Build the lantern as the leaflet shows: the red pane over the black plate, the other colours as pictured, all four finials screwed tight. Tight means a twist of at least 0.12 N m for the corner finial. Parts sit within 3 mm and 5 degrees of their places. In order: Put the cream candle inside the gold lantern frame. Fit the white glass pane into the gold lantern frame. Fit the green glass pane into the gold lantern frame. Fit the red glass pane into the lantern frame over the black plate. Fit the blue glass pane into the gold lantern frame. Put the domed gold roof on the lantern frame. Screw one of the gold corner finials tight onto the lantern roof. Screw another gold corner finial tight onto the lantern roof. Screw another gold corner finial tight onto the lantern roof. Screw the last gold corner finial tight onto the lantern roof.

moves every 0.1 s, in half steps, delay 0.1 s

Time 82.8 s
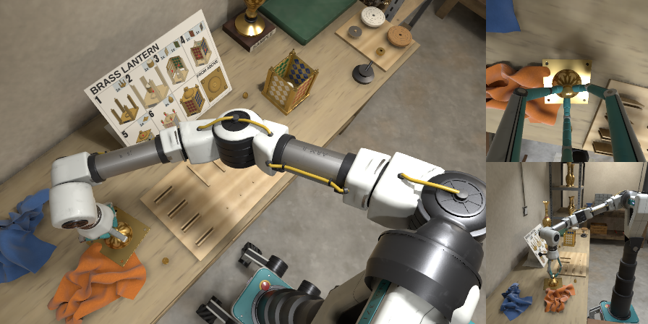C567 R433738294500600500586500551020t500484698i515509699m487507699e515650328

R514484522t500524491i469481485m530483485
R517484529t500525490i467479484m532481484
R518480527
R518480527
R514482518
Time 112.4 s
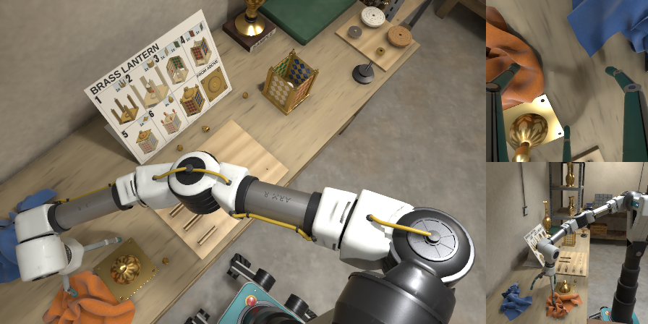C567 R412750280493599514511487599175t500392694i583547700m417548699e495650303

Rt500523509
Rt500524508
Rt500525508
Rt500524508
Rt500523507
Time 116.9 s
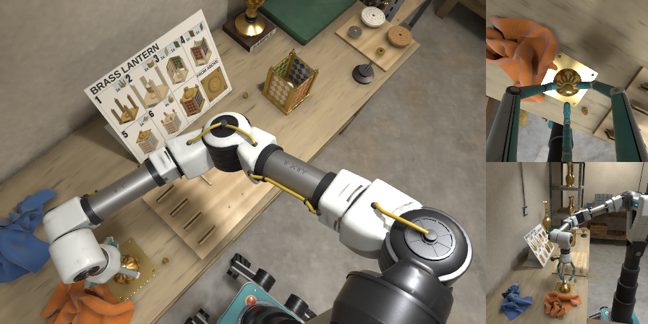C567 R441737270501600500574500567047t500470700i526515699m474515700e509652325

hold
Rt500504500i497499500m503498500
R501498498t500505500i496498500m504497500
Rt500505500i496498500m504497500
Rt500505500i496498500m504498500
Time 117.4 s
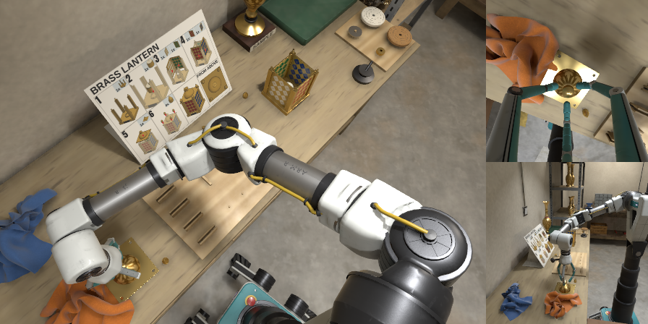C567 R441738269500600500574500567039t500474700i523513699m477513699e509652325

Rt500505500i496498500m505498500
Rt500505500i496498500m504498500
Rt500505500i496498500m504498500
Rt500505500i496498500m504497500
Rt500505500i501500500m504497500
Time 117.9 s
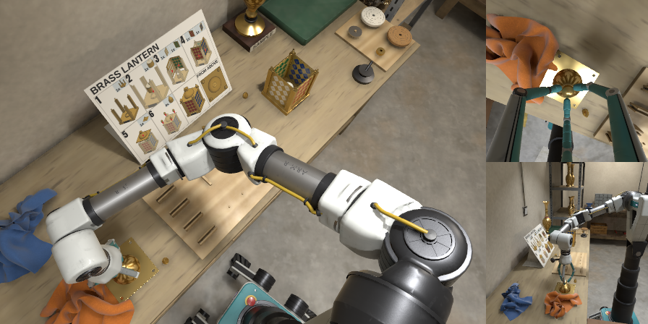C567 R441737270500600500574500567025t500482700i518511699m484509699e509652325

Rt500501500i501500500m504498500
Rt500502499i498499499m501499499
Rt500512496i485492495m513492495
Rt500517494i479488493m519489492
Rt500519493i477487491m522487490
Rt500520492i476486490m523486489
Ri475485490m524486489
Ri474484489m525486489
Rt500520493
R496494503i473483488m526485488
R488484514t500521492i472483488m527485488
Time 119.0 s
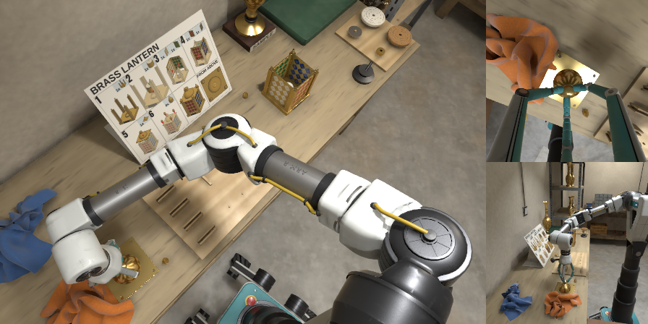C567 R441738270500600500574500567019t500486699i517510699m487507699e509652325

R478478527500496500500i471482487m528485487
R472480535500486500500t500523491i469481486m530484486
R470486534500474500500t500525490i466479484m533482484
R472492531499462502500
R475494528499456502500
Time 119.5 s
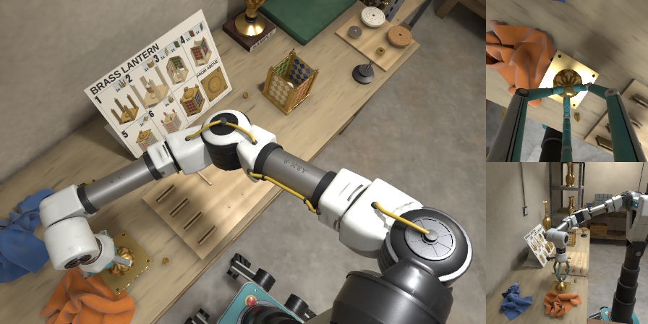C567 R436735276501600499565500576019t500486698i517510699m488507699e509649326

R478494527499452502500
R478494527502452501500
R479494525502450501500
R480496523502452501500
R480496523500452500500
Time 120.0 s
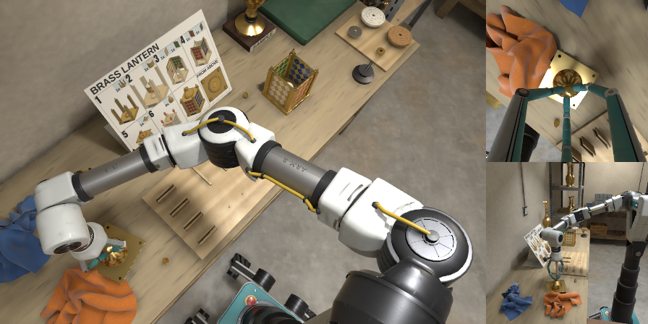C567 R431735282500600500534500594019t500486698i517510699m488506699e507647326

R480496523500452500500
R480496523500452500500i466479483m533483483
R480496523499450502500
R479496525499452502500
R479494525500452500500
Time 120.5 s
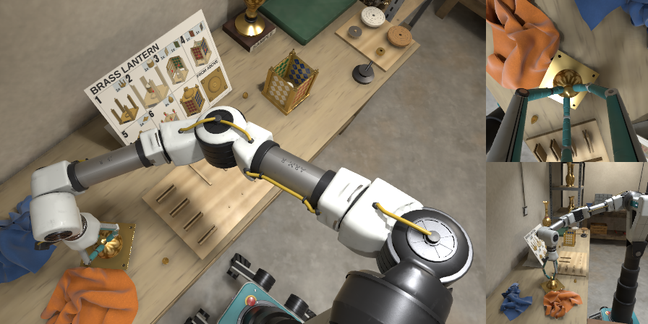C567 R426735288500600499499501600019t500487698i517510699m488507699e506645325

R478494527502452501500
R479498525502454501500
R480508523502462501500
R485514517500472500500i466478483m534484483
R491512509500484500500
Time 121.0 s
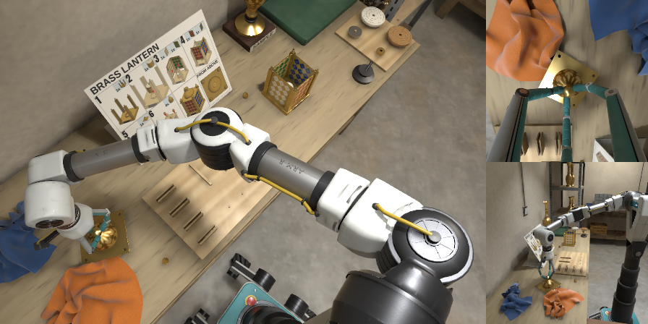C567 R422736294500600500469500595019t500487698i517510699m488507699e504644323

R496506503
hold
hold
hold
hold
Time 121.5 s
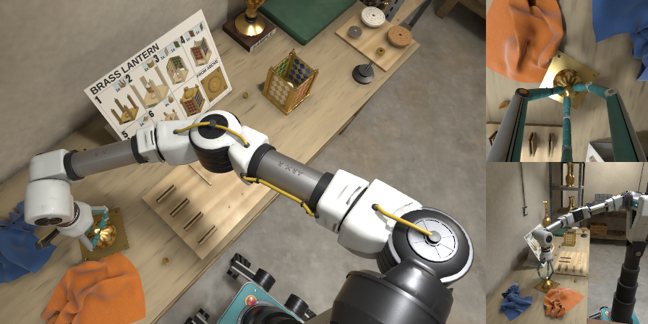C567 R421737295500600500466500594019t500487698i518510699m488507699e504645322

hold
R502500496t500515495i478487492m521490492
Rt500503499i496498499m504498499
Rt500499500i501500500m499500500
Rt500499500i501500500m499501500
R501500498t500498500i501500500m499501500
Rt500498500i501501500m498501500
Rt500491500i506504500m492505500
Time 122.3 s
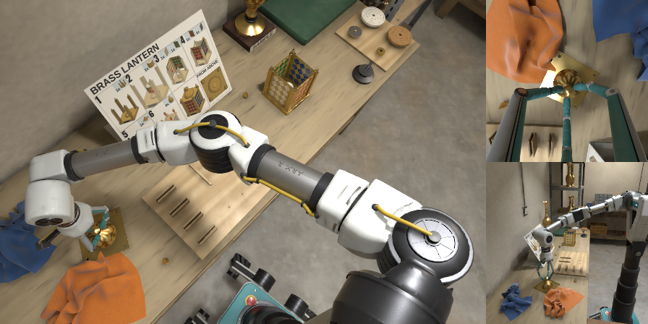C567 R421738294500600500466501594025t500484699i520511700m486508699e504645322

Rt500489501i508505500m490506500
Rt500491501i505504500
Ri501501500
R501490498t500498500i498499500
R501470498
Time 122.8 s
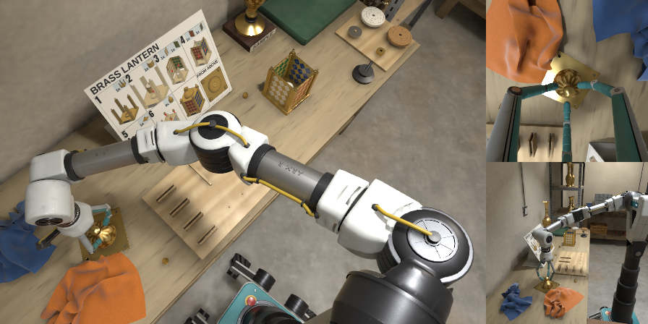C567 R421738294500600500466501594046t500472700i527516700m475514699e504645322

R500456487504496502500
R497454456512486508500
R496474422521476512500
R494504394527466518500
R494532394530466521500
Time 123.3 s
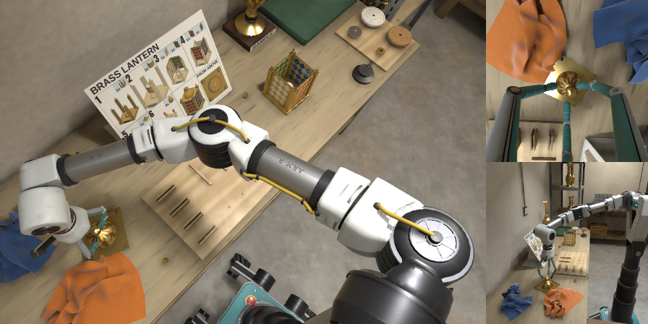C567 R420732285494599509456489589045t500471700i526515700m475514699e501640321

R497550416524470519500
R500552446517478515500
R502542474
R501528489504494504500
R500516496
